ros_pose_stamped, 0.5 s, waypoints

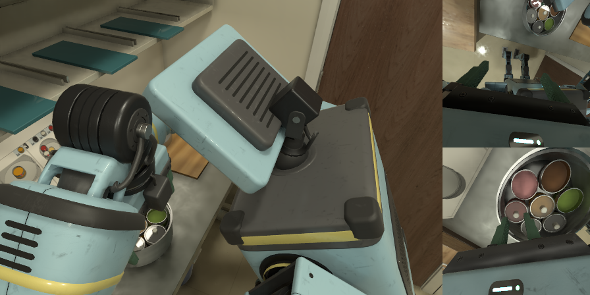R 511 102 948, 1 0 -100, -57 -82 -1, 32. L 308 218 1206, 0 -21 -98, -2 -98 21, 110. Base. Camera 129 464 1582, 22 -75 -63, -95 -31 4
right_pose: {position: {x: 0.5113, y: 0.1017, z: 0.9477}, orientation: {x: -0.955, y: 0.296, z: -0.002, w: 0.002}}
right_gripper: {position: 0.0319}
left_pose: {position: {x: 0.3085, y: 0.2181, z: 1.2060}, orientation: {x: 0.994, y: -0.009, z: 0.003, w: 0.106}}
left_gripper: {position: 0.1100}
base: {forward: 0.0000, left: 0.0000, turn_left: 0.000}

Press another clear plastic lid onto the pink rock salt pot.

right_pose: {position: {x: 0.4860, y: -0.0798, z: 0.9582}, orientation: {x: -0.955, y: 0.296, z: -0.002, w: 0.002}}
right_gripper: {position: 0.0316}
left_pose: {position: {x: 0.3083, y: 0.2181, z: 1.2059}, orientation: {x: 0.994, y: -0.009, z: 0.003, w: 0.106}}
base: {forward: -0.0001, left: -0.0001, turn_left: 0.000}
